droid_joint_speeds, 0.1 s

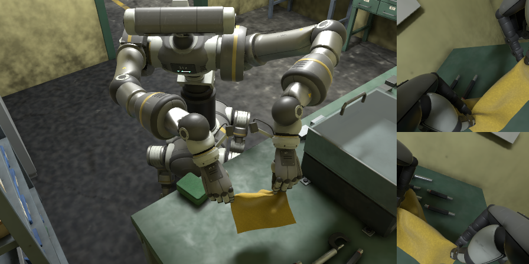R joints 130 -9 -85 49 -98 58 -139, 785 222 1003, -11 25 -96, 91 41 0, 0, tips 13 31 105, 14 43 105, 5 38 53, -9 36 47, -18 35 43. L joints -5 126 33 99 89 -46 55, 741 333 1002, 2 -10 -99, -98 -22 0, 0, tips 14 -31 104, 14 -43 106, 6 -38 53, -9 -36 47, -18 -35 43. Torso joints 122. Camera 1323 265 1697, -74 -16 -66, -17 98 -4

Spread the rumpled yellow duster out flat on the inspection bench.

[0.18, -0.44, 0.06, -0.59, 0.04, 0.14, 0.09, 1.00, 0.000, 0.000, 0.000, 0.000, 0.000, 0.000, 0.000, 0.000, 0.000, 0.000, 0.000, 0.000, 0.000, 0.000, 0.000, 0.04, -0.07, 0.10, -0.39, 0.38, -0.18, -0.76, 1.00, 0.000, 0.000, 0.000, 0.000, 0.000, 0.000, 0.000, 0.000, 0.000, 0.000, 0.000, 0.000, 0.000, 0.000, 0.000, 0.000]
